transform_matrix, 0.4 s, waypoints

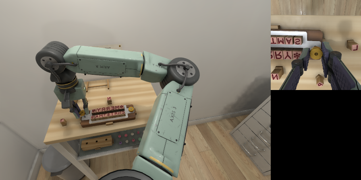R 582 143 65, 0 0 -100, -2 100 0, 24. Base. Camera 237 -16 474, 72 -14 -68, -19 -98 0
matrix: -1.000 -0.015 0.003 0.582 -0.015 1.000 0.001 0.143 -0.003 0.001 -1.000 0.065; gripper: 0.024
base: 0.000 0.000 0.000

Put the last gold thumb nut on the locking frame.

matrix: -1.000 -0.016 -0.004 0.578 -0.016 1.000 -0.001 0.141 0.004 -0.001 -1.000 0.061; gripper: 0.022
